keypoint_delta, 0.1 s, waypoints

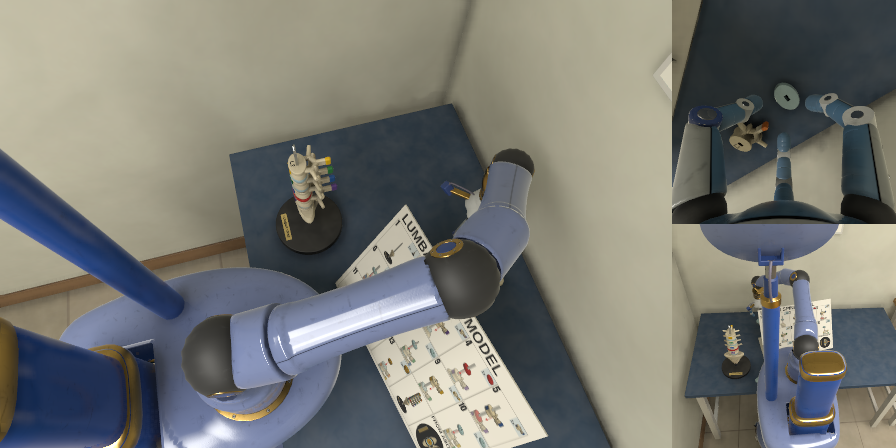R 280 940 417, -1 100 0, 85 1 53, 56, tips 0 -36 147, 31 18 147, -31 18 147. Base. Camera 1001, -3 91 42, 100 3 0

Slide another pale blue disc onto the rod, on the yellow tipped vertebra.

R500510501507502502499500497t500500500i500500500m500500500 B500500500
